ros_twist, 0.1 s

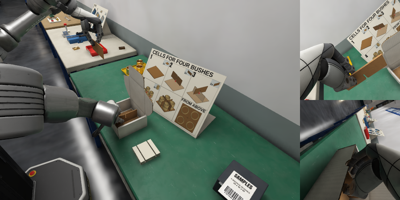R 563 -155 50, 49 19 -85, -20 98 10, 32, tips 15 26 134, 26 75 136, 7 75 135, -11 43 71. L 544 42 348, 0 0 -100, -99 -15 0, 0, tips 17 -41 135, 26 -56 136, 7 -55 135, -11 -46 60. Base. Camera 464 -737 624, 32 71 -63, 91 -41 0

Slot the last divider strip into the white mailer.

right_twist: {linear: {x: 0.001, y: 0.003, z: 0.086}, angular: {x: 0.00, y: 0.00, z: 0.00}}
right_gripper: {position: 0.033}
right_thumb: {thumb_x: 0.000, thumb_y: 0.000, thumb_z: 0.000}
right_index: {index_x: 0.000, index_y: 0.000, index_z: 0.000}
right_middle: {middle_x: 0.000, middle_y: 0.000, middle_z: 0.000}
right_ring: {ring_x: 0.000, ring_y: 0.000, ring_z: 0.000}
left_twist: {linear: {x: 0.000, y: 0.000, z: 0.000}, angular: {x: 0.00, y: 0.00, z: 0.00}}
left_gripper: {position: 0.000}
left_thumb: {thumb_x: 0.000, thumb_y: 0.000, thumb_z: 0.000}
left_index: {index_x: 0.000, index_y: 0.000, index_z: 0.000}
left_middle: {middle_x: 0.000, middle_y: 0.000, middle_z: 0.000}
left_ring: {ring_x: 0.000, ring_y: 0.000, ring_z: 0.000}
cmd_vel: {linear: {x: 0.000, y: 0.000}, angular: {z: 0.00}}
